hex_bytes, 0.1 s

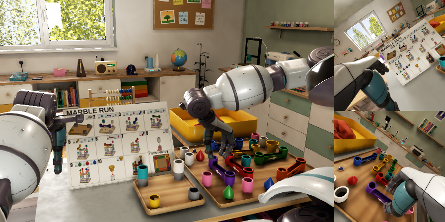R 196 498 1068, 0 100 0, 90 1 44, 35, tips 22 30 153, 34 85 155, 9 86 154. L -328 398 853, -5 98 20, 24 21 -95, 119, tips 22 14 152, 30 -130 154, 6 -130 154. Camera 604, 0 29 96, 100 -1 0

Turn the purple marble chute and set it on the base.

7FD8398347FD7FA860B62800800800800800800800800800801800800800800800000800800800800800800800800800
